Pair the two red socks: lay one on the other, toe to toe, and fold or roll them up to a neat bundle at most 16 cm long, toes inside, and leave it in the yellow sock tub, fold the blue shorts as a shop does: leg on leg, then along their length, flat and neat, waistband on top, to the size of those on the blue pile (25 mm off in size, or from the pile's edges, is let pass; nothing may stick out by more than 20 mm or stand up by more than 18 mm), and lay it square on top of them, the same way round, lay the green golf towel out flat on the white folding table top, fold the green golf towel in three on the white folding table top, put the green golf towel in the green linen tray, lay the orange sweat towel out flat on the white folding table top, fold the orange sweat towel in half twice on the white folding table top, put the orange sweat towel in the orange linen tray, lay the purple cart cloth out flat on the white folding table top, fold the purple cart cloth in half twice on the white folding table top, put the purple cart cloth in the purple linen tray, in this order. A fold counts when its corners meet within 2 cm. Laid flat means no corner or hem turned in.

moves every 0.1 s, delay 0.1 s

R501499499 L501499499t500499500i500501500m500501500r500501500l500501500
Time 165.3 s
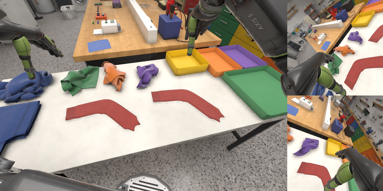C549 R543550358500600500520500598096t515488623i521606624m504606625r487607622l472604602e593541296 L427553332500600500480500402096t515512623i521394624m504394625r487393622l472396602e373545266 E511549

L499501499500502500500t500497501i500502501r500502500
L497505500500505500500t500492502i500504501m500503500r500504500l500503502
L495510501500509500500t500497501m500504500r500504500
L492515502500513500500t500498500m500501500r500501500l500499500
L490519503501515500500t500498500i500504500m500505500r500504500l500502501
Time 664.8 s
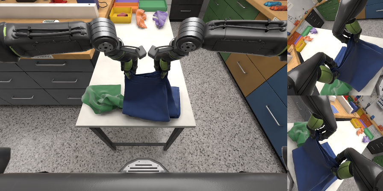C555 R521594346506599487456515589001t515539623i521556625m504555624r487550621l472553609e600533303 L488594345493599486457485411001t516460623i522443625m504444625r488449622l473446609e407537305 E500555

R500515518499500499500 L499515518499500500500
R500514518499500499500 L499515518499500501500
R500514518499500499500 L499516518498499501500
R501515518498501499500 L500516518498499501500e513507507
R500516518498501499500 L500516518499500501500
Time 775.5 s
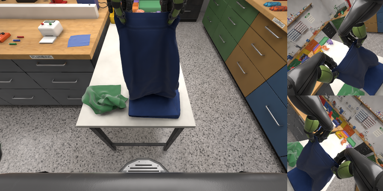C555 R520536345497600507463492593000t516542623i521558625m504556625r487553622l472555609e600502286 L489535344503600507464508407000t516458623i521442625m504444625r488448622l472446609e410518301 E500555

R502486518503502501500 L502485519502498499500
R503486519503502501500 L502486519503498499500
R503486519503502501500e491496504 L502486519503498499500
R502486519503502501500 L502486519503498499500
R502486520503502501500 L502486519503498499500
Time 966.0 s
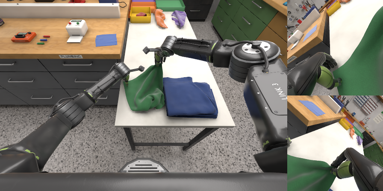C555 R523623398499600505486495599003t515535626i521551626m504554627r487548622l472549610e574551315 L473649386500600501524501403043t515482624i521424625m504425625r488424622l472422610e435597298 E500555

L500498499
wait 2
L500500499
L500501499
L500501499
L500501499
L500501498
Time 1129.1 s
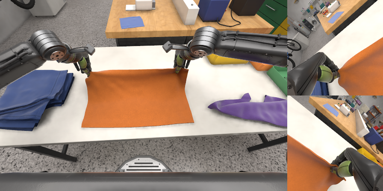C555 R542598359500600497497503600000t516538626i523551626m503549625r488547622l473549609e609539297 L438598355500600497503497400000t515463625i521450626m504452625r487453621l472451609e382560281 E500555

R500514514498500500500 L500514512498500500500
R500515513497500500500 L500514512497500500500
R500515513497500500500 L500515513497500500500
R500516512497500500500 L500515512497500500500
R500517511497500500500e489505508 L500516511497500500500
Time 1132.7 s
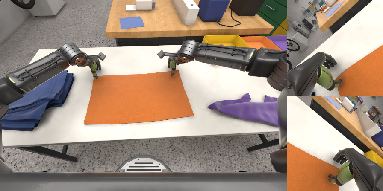C555 R541618380500600500497500600049t515515624i521579626m504579625r487580622l472582609e598551306 L438619376500600499503499400050t515485624i521421625m504421625r487421622l472419610e392569289 E500555

R500482500t501505500i500497500m500498500 L500481500t500495500i500502500r500504500l501504500
R500483500t500501500i500499500m500499500l500499500 L500483500500501501500t500499500i501500500r500500501l501500500
R501487499i500499500 L501487500t500495500i500503500m500501500r500499500
R501491499t500498500 L501490500t500502500i500501500
R501495499
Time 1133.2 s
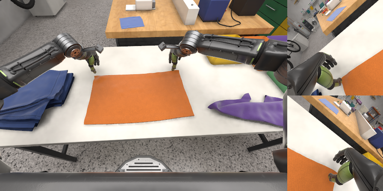C555 R541610381500600500497500600045t515518624i521577626m504578625r487578622l472580609e599546305 L438610376500600500502500400045t515482624i521422625m504422625r487423622l473421610e391565291 E500555

hold
hold
hold
B503503500
B510513500
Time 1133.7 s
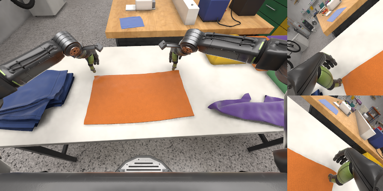C555 R542609381500600500497500600046t515516624i521577626m504578625r487578622l472580609e599545305 L438609376500600500502500400046t515484624i521423625m504423625r487423622l473420610e391564291 E500555

B520526500
R495500502500500500500 L496502502500500499500 B527535500
B529537500
B526533500
B519523500
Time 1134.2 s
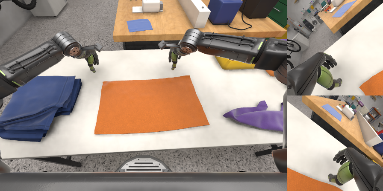C555 R541609381500600500497500600046t515516624i521577626m504578625r487578622l472580609e602546303 L438610376500600499503499400046t515484624i521423625m504423625r487423622l473420610e394564288 E500555

B508510500
hold
hold
hold
R496501502
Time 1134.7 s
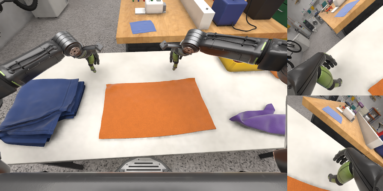C555 R541608381499600500497500600046t515516624i521577626m504578625r487578622l472580609e599545306 L437608376500600500502500400046t515484624i521423625m504423625r487423622l473420610e390564291 E500555

hold
hold
hold
hold
hold
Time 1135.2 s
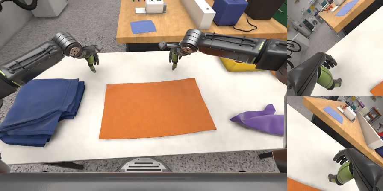C555 R541609381500600500497500600046t515516624i521577626m504578625r487578622l472580609e599546305 L438609376500600500502500400046t515484624i521423625m504423625r487423622l473420610e391564290 E500555

R503498498500497500500 L507497493500503500500
R505496498500493500500t500501500i500499500r500499500l501499500 L514494487500507500500t500499500i500501500l500501500
R508493496500490500500m500499500 L522490479500510500500m500501500
R510492495500487500500m500499500l500499500 L529488474500513500500r500501500
R512492494501485500500t500505500i500497500m500498500r500499500 L533487471500514500500t500495500i500503500m500502500
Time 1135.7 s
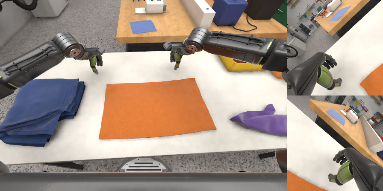C555 R544607380500600500486500599045t515517624i521577626m504577625r488577622l473579609e602545303 L445606369500600500491500400045t515483624i521424625m504423625r487423622l473421610e390564289 E500555

R512492494501484500500t500501500i500499500m499500500r500499500l500499500 L535487470500515500500t500499500i500501500m500501500
R512493494500484500500m500499500 L536488470500516500500r500501500
R512494494500485500500 L537490472500516500500i500499500
R511496494500485500500 L538493473499515499500e508497509
R511497495500485500500 L538495473499515499500
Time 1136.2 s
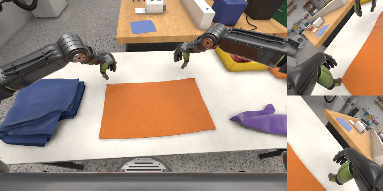C555 R550604377500600501457500590043t515518624i521575626m504576625r488576622l473578609e609545298 L464601354500600501462500407042t515482624i521425625m504424625r487424622l473421610e390564290 E500555

R510498495500485500500 L539497473500515500500
R510499494500486500500 L540499474500514500500
R510499494500486500500 L541499476500514500500
R510499494499486500500 L541499477500514500500
R509499494500486500500 L541499477500514500500
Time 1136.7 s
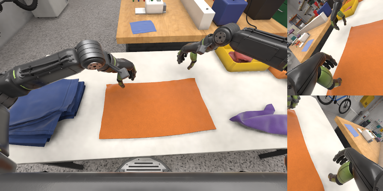C555 R556604374500600501434500575043t515518624i521575626m504576625r488576622l473578609e613548294 L486600341500600500439500421042t515482624i521425625m504424625r487424622l473421610e398565297 E500555

R509500494500486500500 L542499477499514499500
R509500495500487500500 L542499478500513499500e529501518
R508500495500487500500e500502500 L542500479500513500500e531500517
R508499494500487500500 L543500479500513500500e534501516
R508498495500487500500 L543499480500513499500
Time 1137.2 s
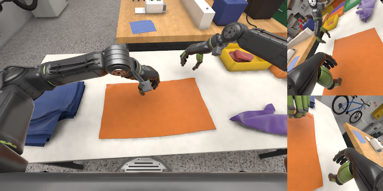C555 R561604372499600500417499556043t515518624i521575626m504576625r488576622l473578609e614551293 L510600329500600500420500439042t515482624i521425625m504424625r487424622l473421610e413566307 E500555

R507501494500488500500 L543500480500513499500
R506500495500488500500 L543499481500513500500
R507500495500487499500 L542500480500512500500
R507501495500487499500 L542501481500511499500
R506501495500488500500 L542501481500511499500
